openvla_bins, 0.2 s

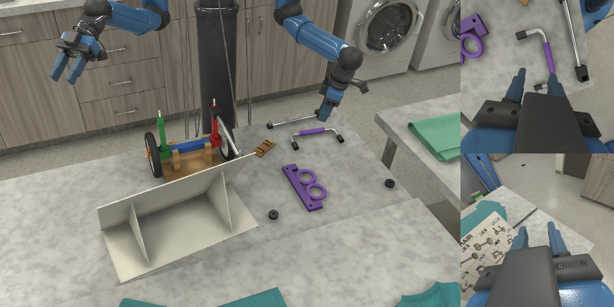R -434 -199 1168, -30 89 -34, -94 -23 24, 40. L 315 -137 1519, -22 67 71, 23 -67 71, 44. Base. Camera 1062, 0 -73 -68

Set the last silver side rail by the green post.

128 128 128 128 128 128 109 144 120 154 128 107 117 120 128 128 128
